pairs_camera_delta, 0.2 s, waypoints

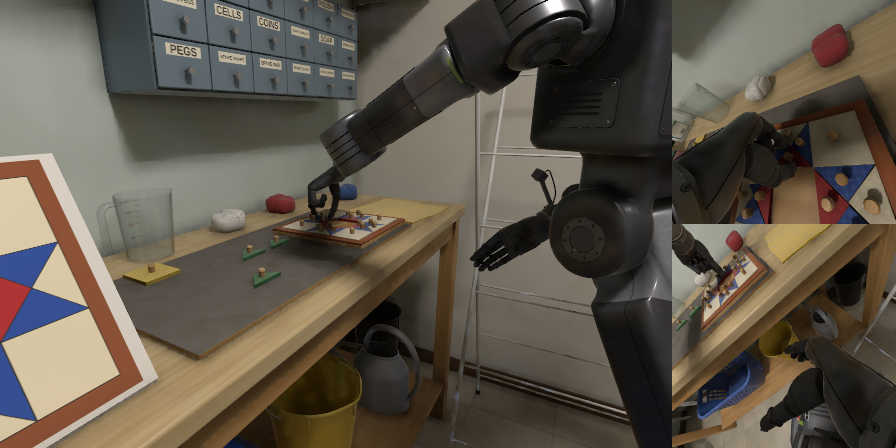R 359 74 913, -71 58 -40, -36 20 91, 96, tips 15 -12 123, 21 106 124, 4 106 125, -13 107 122, -28 104 102. L -33 -26 1099, 1 96 26, 99 3 -16, 12, tips 15 -29 124, 15 -68 125, 6 -43 74, -10 -40 66, -22 -39 59. Base. Camera 305, -1 -97 -26

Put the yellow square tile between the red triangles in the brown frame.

R: position x=+0 y=+0 z=+0 | L: position x=+0 y=-1 z=+0 rotation rx=+0.1 ry=+0.8 rz=+0.2 grip=+1 thumb thumb_x=+0 thumb_y=+0 thumb_z=+0 index index_x=+0 index_y=+2 index_z=+0 middle middle_x=+0 middle_y=+0 middle_z=+1 ring ring_x=+0 ring_y=+0 ring_z=+0 little little_x=+1 little_y=+0 little_z=-1 | base forward=+0 left=+0 turn_left=+0.0
